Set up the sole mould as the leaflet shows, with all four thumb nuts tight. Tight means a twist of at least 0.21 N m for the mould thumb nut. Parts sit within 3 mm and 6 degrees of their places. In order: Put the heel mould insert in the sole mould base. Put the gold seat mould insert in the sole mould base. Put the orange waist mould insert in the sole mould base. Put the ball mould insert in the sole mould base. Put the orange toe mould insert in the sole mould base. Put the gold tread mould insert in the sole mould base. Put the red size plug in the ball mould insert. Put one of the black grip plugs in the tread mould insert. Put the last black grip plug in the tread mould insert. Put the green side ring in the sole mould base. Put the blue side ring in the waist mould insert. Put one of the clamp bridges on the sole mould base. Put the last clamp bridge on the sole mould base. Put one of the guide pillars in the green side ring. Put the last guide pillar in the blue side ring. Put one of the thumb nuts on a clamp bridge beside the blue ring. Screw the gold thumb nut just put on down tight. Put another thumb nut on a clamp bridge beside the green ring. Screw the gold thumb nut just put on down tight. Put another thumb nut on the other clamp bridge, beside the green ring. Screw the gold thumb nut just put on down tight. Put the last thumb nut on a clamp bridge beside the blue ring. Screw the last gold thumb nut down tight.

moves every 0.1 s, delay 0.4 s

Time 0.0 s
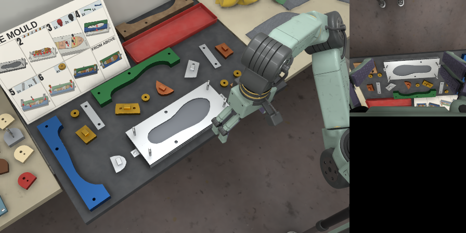C560 R546680347500600500415500447120e602662403

hold
B500502500
B502506501
B504511502
B506517503
B507522504
B508527505
B509531505
B511535506
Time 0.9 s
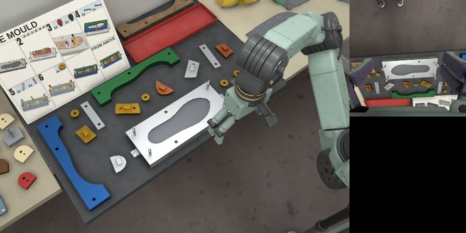C560 R544680346500600500415500447120e599662403

B512538507
B512540507
B513542507
B513542507
B513542508
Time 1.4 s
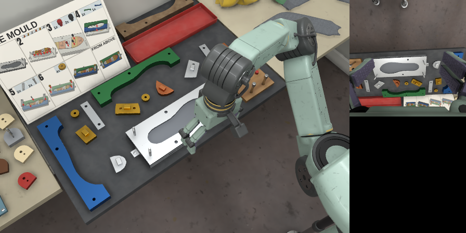C560 R525680339500600500417500445120e581662397

B513541507
B512540507
B511537506
B510534506
B510530505
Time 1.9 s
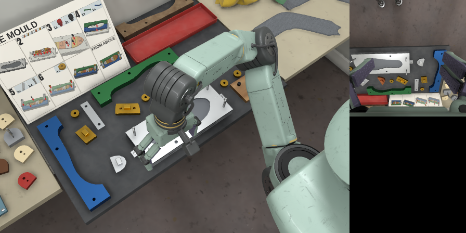C560 R503680330500600500418500443120e555662389

B508526505
B507521504
B505517503
B503511502
B502505501
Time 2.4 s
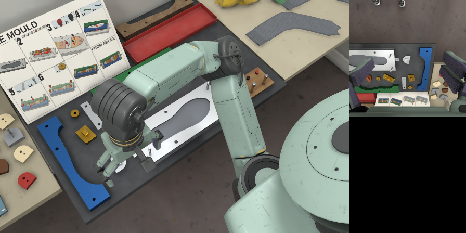C560 R481680320500600500419500441120e533662381

hold
hold
hold
hold
hold
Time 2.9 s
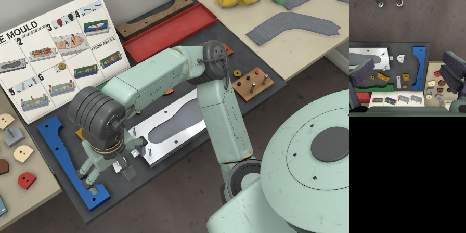C560 R474680317500600500420500440120e524662378

R498498506500501500460
R496499512500502500460e507499503
R493516520500503500460e510508510
R489535526500504500460
R487548530500505500460
R488552530500505500460
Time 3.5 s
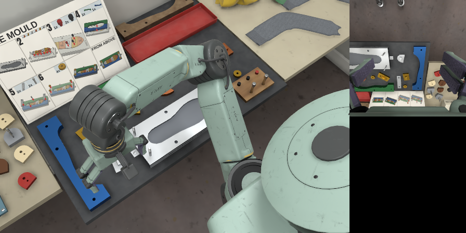C560 R474680317500600500420500440120e525662378

R491553528500505500460
R493554527500504500460
R493555525500504501468e520518513
R492554523500504501500e522510509
R492552522501504500500e514516509
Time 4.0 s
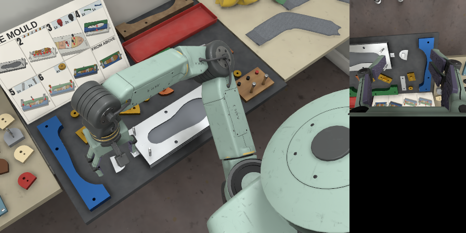C560 R468698332500600500415500447080e530674387

R492550520500503500500e507523509
R493542516500503501500
R496533511
R498522506
R499515503
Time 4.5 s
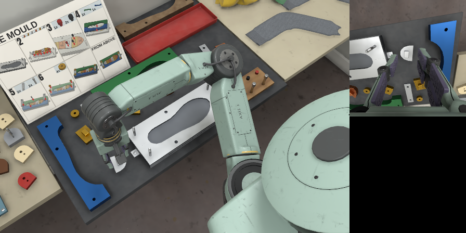C560 R465728345501600500411501454039e538686394

R500507501
hold
hold
hold
R500505501500501500500
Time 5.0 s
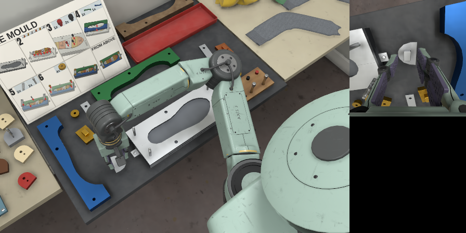C560 R463744351500600500410500456039e539694397

R501511502
R501512502
R500508501500500500468
hold
hold
hold
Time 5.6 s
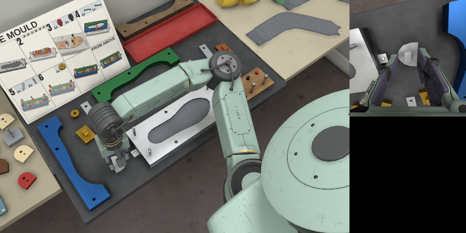C560 R463747351500600500410500457039e540695397

hold
hold
hold
hold
R500499500
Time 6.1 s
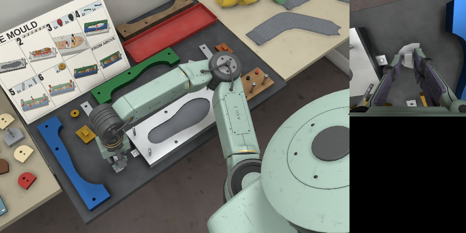C560 R463749352500600500410500457021e540696398

R500494499
R500488499
R500482500
R501479500
R501481500
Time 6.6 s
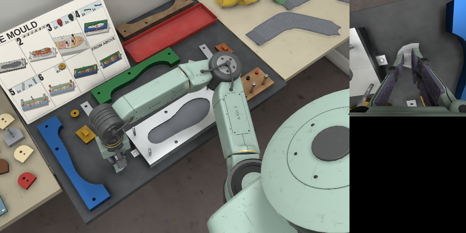C560 R463749351500600500410500457016e540696398

R501488500
R500494500
hold
hold
R502495503500508500500
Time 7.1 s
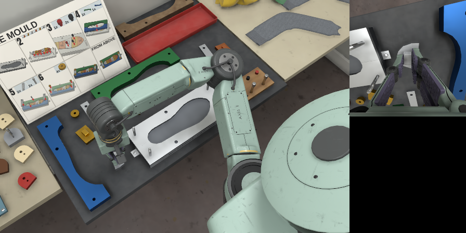C560 R463740351500600500410500457016e540692397

R505489506500519500500
R510486509500531500500
R513486511500540500500
R515486511500547500500
R516486511500550500500
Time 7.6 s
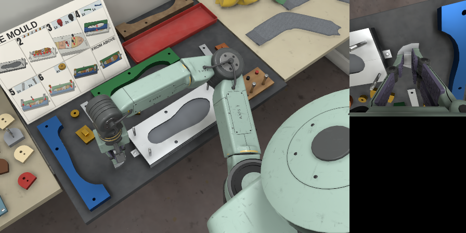C560 R463738352500600500408500461016e541691396

R517488512500551500500e523489496
R517489513500552500500e523493497
R517491514500552500500e522496497
R517492514500551499500e522496497
R517494513500551500500e521500498
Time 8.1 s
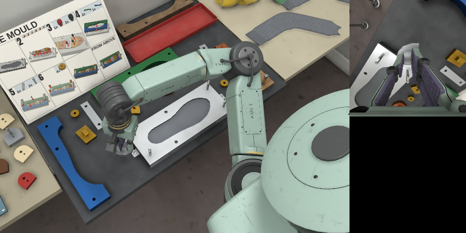C560 R471731357500600500407500535016e553680394

R516495513500551500500e521499497
R517498513500551500500e521501497
R517501513500551500500e521500496
R516506512500548500500e522496493
R516512511500545499500e519504497
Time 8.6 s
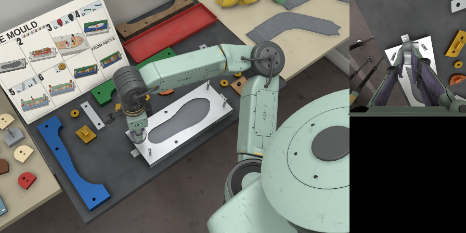C560 R480726364500600500478500597016e565678392

R513520509500536500500e515511500
R509526508500526500500e512510501
R504524504500514500500
R501516500
R500509500
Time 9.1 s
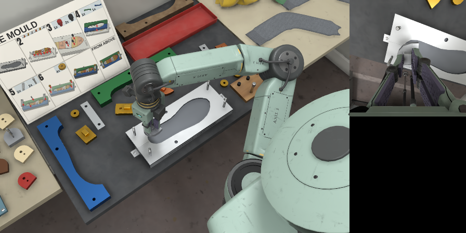C560 R489728371500600500564500577016e577678390

hold
hold
hold
R500504499
R499509499
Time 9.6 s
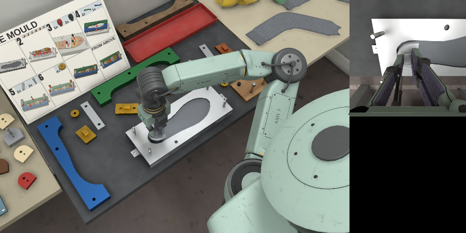C560 R492739373500600500580500559016e580682390

R499509499
R500505499
R500502500
R500502500
R500503500
R499503500
